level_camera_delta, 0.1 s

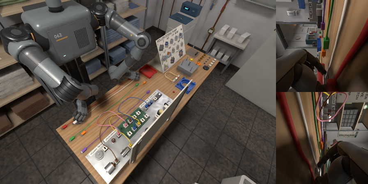R -345 841 378, -55 58 -60, 59 -23 -77, 9, tips 14 29 123, 25 65 125, 6 44 74, -13 40 67. L 53 841 810, 53 59 61, -84 24 49, 10, tips 16 -28 123, 25 -65 125, 6 -43 74, -13 -40 66. Base. Camera 858, 6 79 60, 100 -8 0

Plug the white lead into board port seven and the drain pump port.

R499502498500500499500t503500501i500498500m500500500r500500500 L500500499500500500499t501500501i500501500m500500500r500500500 B500500500
